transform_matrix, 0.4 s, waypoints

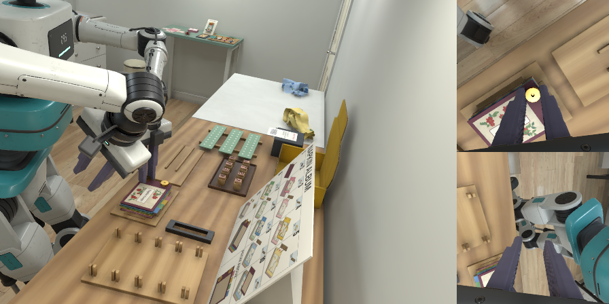R 277 -356 215, -42 38 -82, -68 47 57, 34. L 376 -94 51, 0 0 -100, 72 69 0, 21. Base. Camera 426 -960 620, 18 86 -47, 98 -12 14
right matrix: -0.602 -0.679 -0.420 0.277 -0.796 0.468 0.383 -0.356 -0.063 0.565 -0.823 0.215; gripper: 0.034
left matrix: -0.693 0.721 0.003 0.376 0.721 0.693 0.001 -0.094 -0.001 0.002 -1.000 0.051; gripper: 0.021
base: 0.000 0.000 0.000

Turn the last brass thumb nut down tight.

right matrix: -0.602 -0.679 -0.421 0.277 -0.796 0.468 0.383 -0.355 -0.063 0.565 -0.822 0.214
left matrix: -0.358 0.934 0.003 0.376 0.934 0.358 -0.001 -0.094 -0.002 0.002 -1.000 0.051; gripper: 0.014
